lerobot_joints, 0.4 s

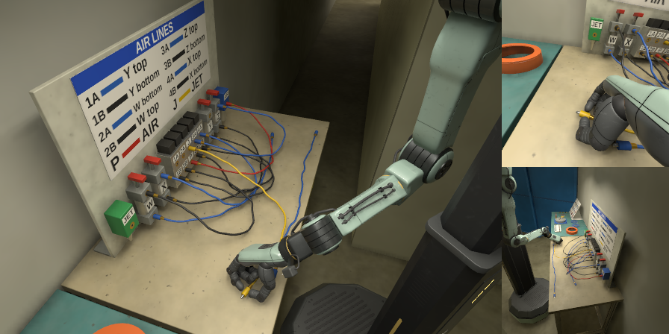R joints -95 -15 102 -31 -55 89, 110 426 -2, -22 39 -90, 90 43 -3, 5, tips 22 39 129, 24 73 130, 8 52 89, -13 48 79. Torso joints 794. Base. Camera -246 604 762, 66 -36 -66, -48 -88 0
{"j1.pos": -95.1, "j2.pos": -15.0, "j3.pos": 101.8, "j4.pos": -30.8, "j5.pos": -55.1, "j6.pos": 89.5, "grip.pos": 4, "thumb_x.pos": 22.3, "thumb_y.pos": 38.6, "thumb_z.pos": 128.7, "index_x.pos": 23.9, "index_y.pos": 73.1, "index_z.pos": 130.1, "middle_x.pos": 8.3, "middle_y.pos": 52.3, "middle_z.pos": 89.0, "ring_x.pos": -13.4, "ring_y.pos": 48.1, "ring_z.pos": 79.3, "t1.pos": 793.9, "forward.pos": 0.0, "left.pos": 0.0, "turn_left.pos": 0.0}

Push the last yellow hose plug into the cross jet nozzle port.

{"j1.pos": -95.1, "j2.pos": -14.9, "j3.pos": 101.6, "j4.pos": -30.6, "j5.pos": -55.1, "j6.pos": 89.4, "grip.pos": 0, "thumb_x.pos": 22.3, "thumb_y.pos": 41.8, "thumb_z.pos": 128.7, "index_x.pos": 25.1, "index_y.pos": 66.3, "index_z.pos": 130.5, "middle_x.pos": 8.2, "middle_y.pos": 52.4, "middle_z.pos": 89.2, "ring_x.pos": -13.5, "ring_y.pos": 48.1, "ring_z.pos": 79.4, "t1.pos": 793.8, "forward.pos": 0.0, "left.pos": 0.0, "turn_left.pos": 0.0}
